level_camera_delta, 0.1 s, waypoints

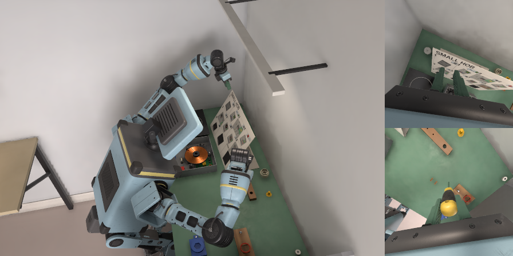R 117 1201 863, 0 100 -2, 90 -1 -43, 31. L 119 1101 1502, 28 96 9, 36 -1 -93, 22. Base. Camera 1454, -5 68 73, 100 8 0

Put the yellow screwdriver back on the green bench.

R526498444499529500497 L500500500 B500499500
